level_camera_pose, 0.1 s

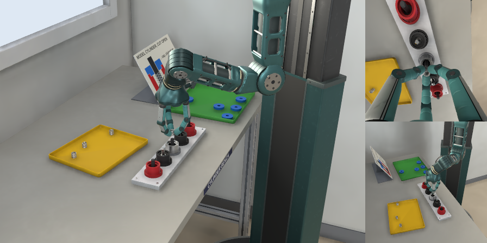R -27 669 1285, 0 100 0, 33 0 -94, 9, tips 0 -12 152, 11 6 153, -12 7 152. Base. Camera 1576, 0 45 90, 100 -1 0
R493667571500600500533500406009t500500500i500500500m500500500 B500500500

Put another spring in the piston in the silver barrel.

R493668571500600500533500406000t500508496i489494494m511493493
